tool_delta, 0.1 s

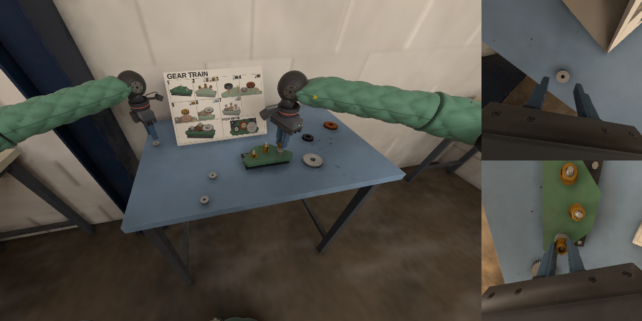R 155 404 535, 0 100 0, -51 0 86, 19. L -379 432 632, 0 100 0, 68 0 -73, 44. Camera 491, 0 68 73, 100 0 0

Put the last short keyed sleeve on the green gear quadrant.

R500500506500500499481 L500500500
